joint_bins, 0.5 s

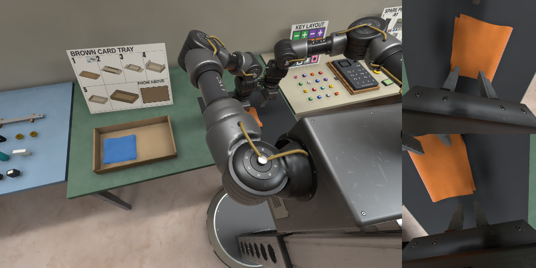R joints 88 3 -117 78 -64 8 78, 523 -58 849, -7 1 -100, 100 -2 -7, 24. L joints 88 10 -118 93 -57 -3 82, 490 71 838, 0 -9 -100, -100 2 0, 42. Torso joints 777. Base. Camera -16 389 1606, 47 -12 -88, -18 -98 4

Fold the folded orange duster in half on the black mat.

133 142 125 135 131 123 114 83 122 101 126 105 116 131 136 96 128 128 128 128
